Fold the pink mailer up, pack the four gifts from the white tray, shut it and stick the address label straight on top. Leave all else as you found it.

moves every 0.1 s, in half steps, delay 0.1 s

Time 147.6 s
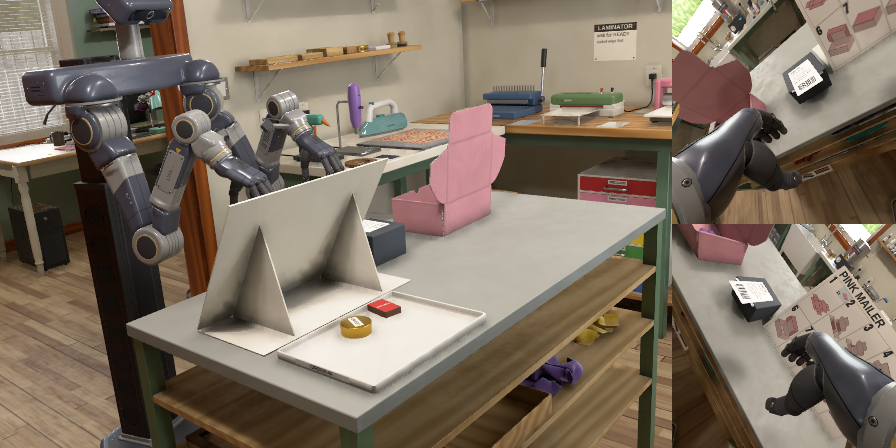C515 R442593633500600500598500479069t515505624i521589626m504589625r487589621l473589609e381608648 L476595707500600500420500560063t515492625i521414625m504414625r487414621l472410609e432606762

B499496502
B497491504
B495483506
B492475509
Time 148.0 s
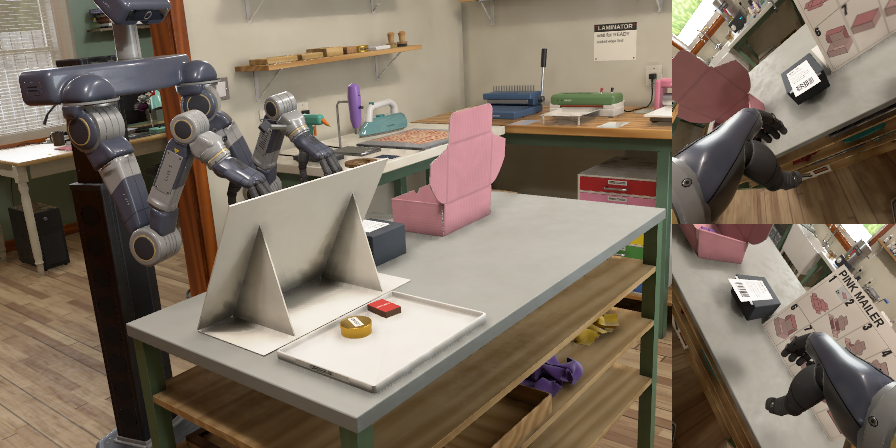C515 R441593632500600500598500480069t515505624i521589626m504589625r487589621l473589609e379608645 L475596706500600500419500559063t515492625i521414625m504414625r487414621l472410609e430606760

B490467512
B488460515
B487454517
B485449519
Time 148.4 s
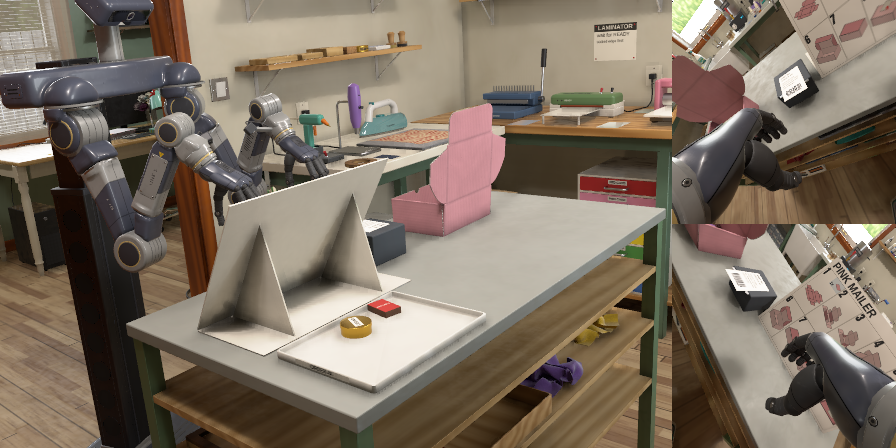C515 R434593624500600500599500483069t515505624i521589626m504589625r487589621l473589609e372608635 L464595699500600500417500556063t515492625i521414625m504414625r487414621l472410609e418606751

B484445520
B483441522
B482437523
B481435524
